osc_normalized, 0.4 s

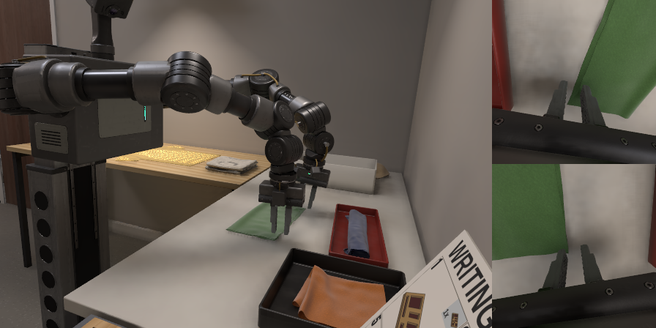R 616 14 817, 2 2 -100, 100 8 3, 22. L 630 247 818, -11 3 -99, -99 -5 11, 22. Base. Camera 821 -760 1161, -36 91 -22, 92 38 5

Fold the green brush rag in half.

[-0.015, -0.010, 0.141, 0.005, -0.004, 0.053, 0.59, -0.057, -0.077, 0.147, 0.013, -0.091, 0.023, 0.55, 0.000, 0.000, 0.000]
